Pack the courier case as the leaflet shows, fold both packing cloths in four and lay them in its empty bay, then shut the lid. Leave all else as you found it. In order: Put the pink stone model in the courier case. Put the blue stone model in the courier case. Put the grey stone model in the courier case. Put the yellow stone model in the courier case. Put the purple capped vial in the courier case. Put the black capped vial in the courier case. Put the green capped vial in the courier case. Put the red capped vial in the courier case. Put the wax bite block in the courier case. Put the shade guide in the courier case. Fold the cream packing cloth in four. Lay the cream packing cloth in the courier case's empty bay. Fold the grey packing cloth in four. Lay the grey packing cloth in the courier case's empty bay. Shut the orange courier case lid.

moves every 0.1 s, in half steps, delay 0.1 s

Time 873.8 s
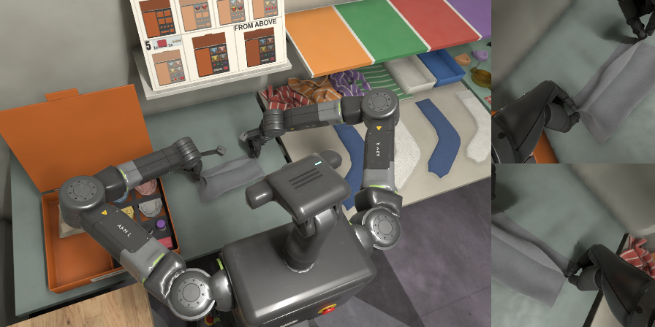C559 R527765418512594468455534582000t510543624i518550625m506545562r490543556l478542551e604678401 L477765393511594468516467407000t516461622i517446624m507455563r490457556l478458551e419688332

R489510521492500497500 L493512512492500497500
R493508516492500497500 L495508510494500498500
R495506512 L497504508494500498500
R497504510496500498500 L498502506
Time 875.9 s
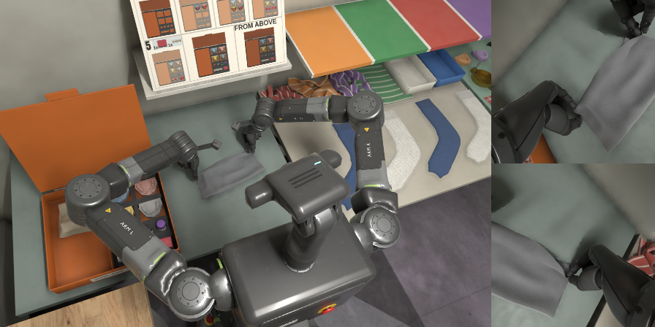C559 R523769425516590459456544579000t510543624i518550625m506545562r490543556l478542551e596683403 L474768398512593465516463408012t515472625i515434625m507457570r490460563l479460556e421691334

Lm500500502r500500502
Ll500500502
L502498498m499500502
Lm499499502
Ll500501501
L502496498
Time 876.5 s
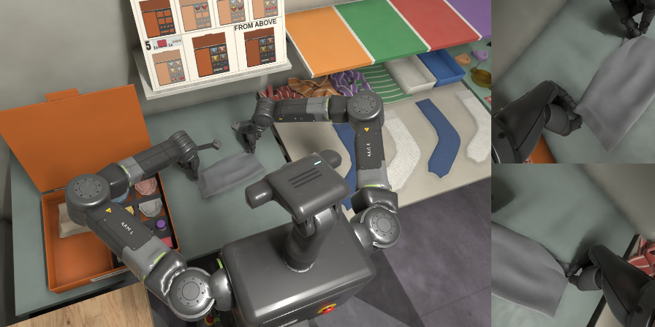C559 R523769425516590459456544579000t510543624i518550625m506545562r490543556l478542551e596683403 L475768398513593465515463408012t515473624i515433626m506457574r490460566l479460559e421691335

hold
hold
L496490498506502502500t500505500i500495499
L492482495510506503500t500508500i500492499
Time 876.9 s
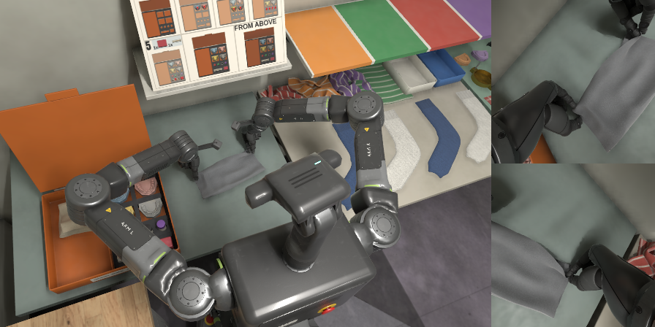C559 R523769425516590459456544579000t510543624i518550625m506545562r490543556l478542551e596683403 L475768398512593465515463408013t515473624i515433626m506456574r490460566l479461560e421691335

L490476493512506501500
L490476493512506501500
L490476493512510501500e485486479
Re496496500 L491474491512512501500
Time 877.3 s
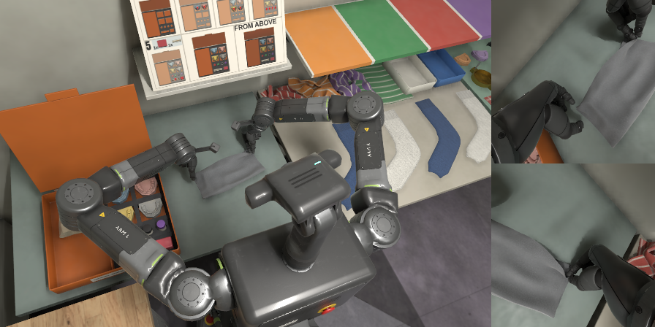C559 R523769425516590459456544579000t510543624i518550625m506545562r490543556l478542551e596683403 L472763397510596473511472405024t515480624i515425625m506456574r490460566l479461560e418689331

L493468485514516501500
L493464480516520501500
L494464476516520501500
L495464480516520501500
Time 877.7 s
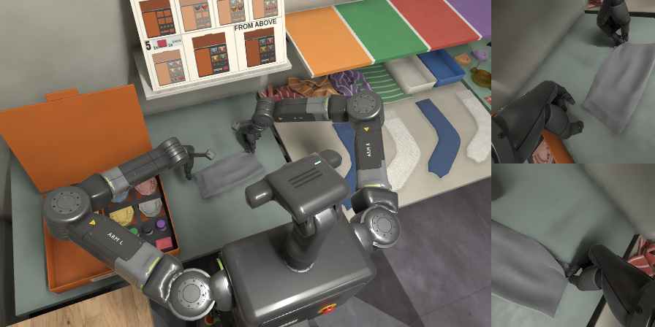C559 R523769425516590459456544579000t510543624i518550625m506545562r490543556l478542551e596683403 L470757394506598482499482402025t515480624i515425625m506456574r490460566l479461560e414686324

L499478486
L500492494502504500500
hold
hold
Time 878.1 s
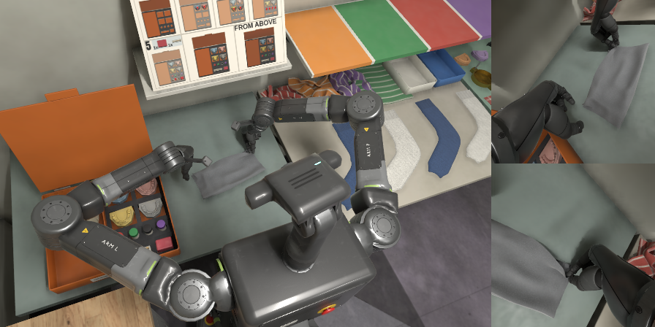C559 R523769425516590459456544579000t510543624i518550625m506545562r490543556l478542551e596683403 L470754392504599487492488401025t515480624i515425625m506456574r490460566l479461560e411685318

R500496500504500502500t505510497i500491497m500500501r500500501
R500492500508500503500t505500499i499501499m500499505r500500503l501498503
R502490500510500503500t505489500i498512500m500498510r500499505l501498506
R502492500508500505500t506485500i498516500m500499508r500498505l501498507
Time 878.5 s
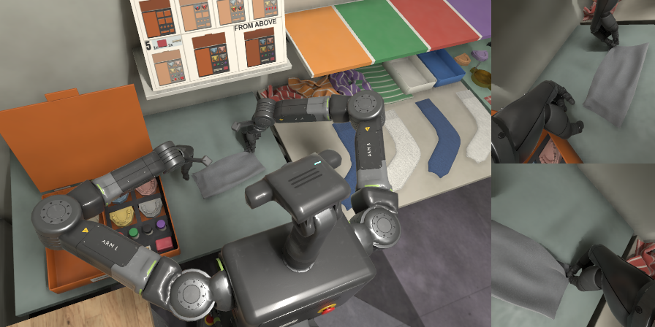C559 R523768425515591462456541580000t509542624i517551625m506545565r490543557l478541552e596682403 L470754392505599487492487401025t515480624i515425625m506456574r490460566l479461560e411685318

R502494500t506485500i498517500m500500504r500499504l500499505
R500496500502500500500t501491500i498509500m500500502l500499503
Rt500497500i499503500m500500502r500500502
Ri500499500r500500502
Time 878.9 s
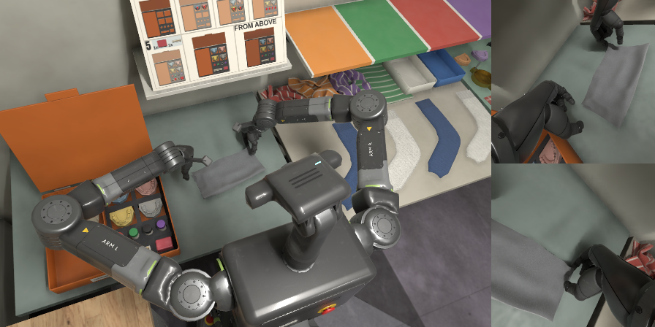C559 R523767426513593464455538581014t516526624i515568625m506544572r490542562l478539559e597681403 L470754392505599487492487401025t515480624i515425625m506456574r490460566l479461560e411685318

R502496498t499497500i500502500m500500502r500500502
R506488498504498502500t499493500i500507500r500500502
R508478501510496505500r500499501
R508472501512496507500r500499501
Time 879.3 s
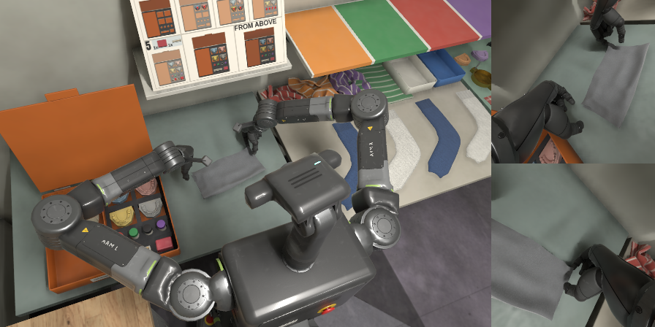C559 R523766426513593466454536581020t515522624i515571625m506544574r490541565l479539559e598681403 L470754392505599487492487401025t515480624i515425625m506456574r490460566l479461560e411685318

R508472499510496507500r500499501
R514470499510494505500
R520470497512490505500
R530470494512484507500
